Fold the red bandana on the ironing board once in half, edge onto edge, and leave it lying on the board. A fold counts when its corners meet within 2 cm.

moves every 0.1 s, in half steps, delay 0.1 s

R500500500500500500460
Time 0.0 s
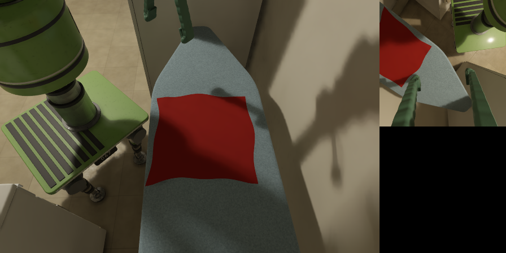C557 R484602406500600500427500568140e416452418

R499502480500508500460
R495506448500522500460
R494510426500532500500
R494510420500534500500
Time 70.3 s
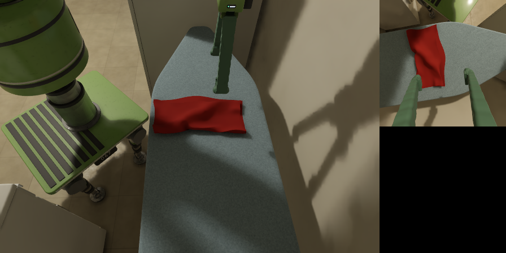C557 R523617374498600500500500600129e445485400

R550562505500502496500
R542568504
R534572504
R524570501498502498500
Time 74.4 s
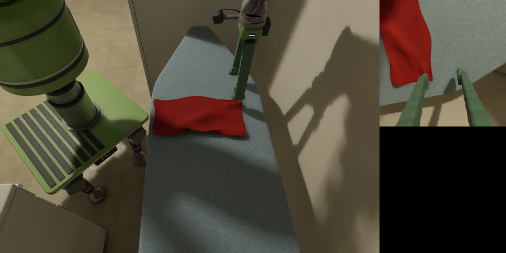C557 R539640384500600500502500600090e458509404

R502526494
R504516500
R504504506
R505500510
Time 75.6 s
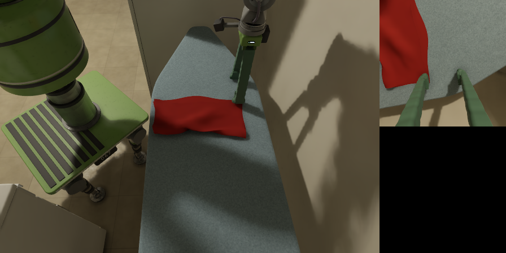C557 R540645385500600500502500600090e460513404

R490436501500500500540
R484422501500500502540
R474414501500500502540
R464414500500500502540
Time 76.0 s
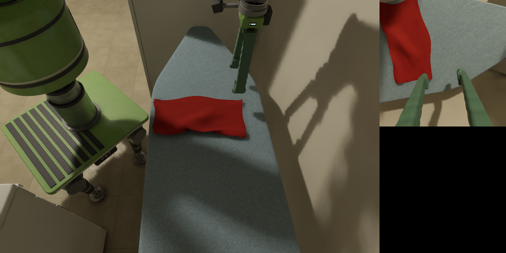C557 R538630385500600500502500600095e456503405

R452418501500500502540
R442426503500500502533
R432438504
R426452504
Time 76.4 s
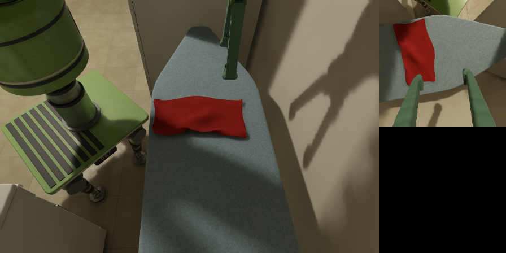C557 R525612385501600499502501600134e443479407

R430470504
R442486503
R466496502
hold
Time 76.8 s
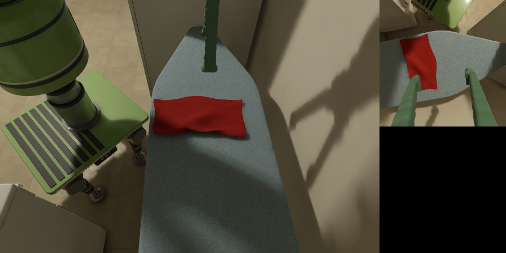C557 R513607386501600499502501600140e436470408

hold
hold
hold
hold
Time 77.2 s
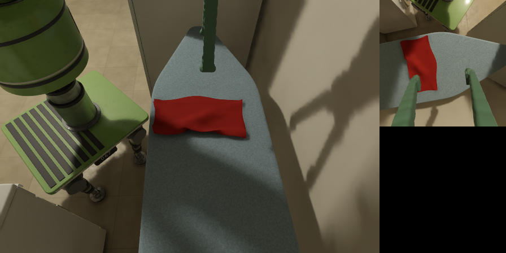C557 R513607386500600500502500600140e436470407

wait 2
R498500500
hold
R500500500
hold
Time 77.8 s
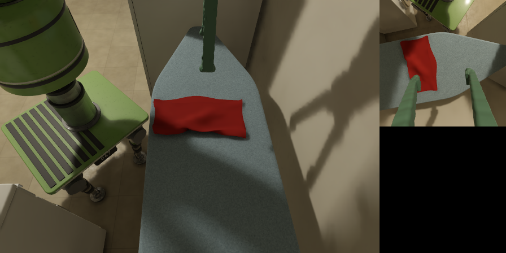C557 R512608386500600500502500600140e436470407

hold
hold
hold
hold
